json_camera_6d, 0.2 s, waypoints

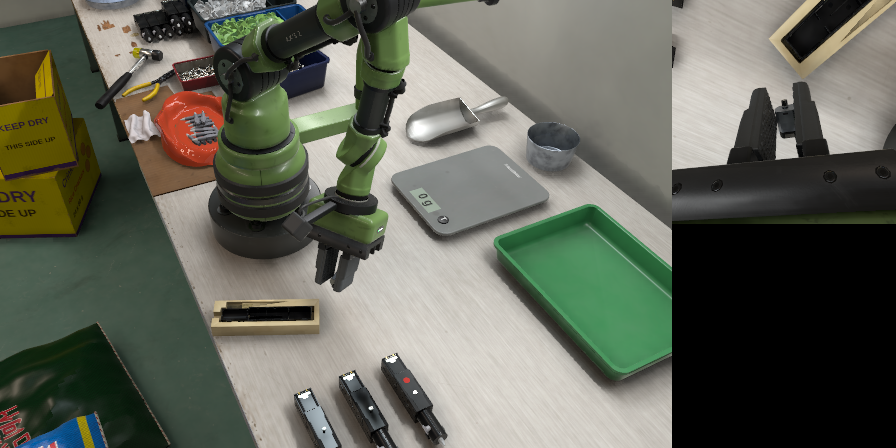R -1 69 870, -18 91 38, -86 -33 38, 18. Camera 696, -1 -74 -67
{"arm": {"position": [-0.001, 0.069, 0.870], "rotation": [-0.475, 0.253, -0.843, -0.860, -0.335, 0.385], "gripper": 0.018}}

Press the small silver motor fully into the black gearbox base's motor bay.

{"arm": {"position": [-0.031, 0.078, 0.861], "rotation": [-0.770, 0.060, -0.635, -0.554, -0.557, 0.619], "gripper": 0.010}}
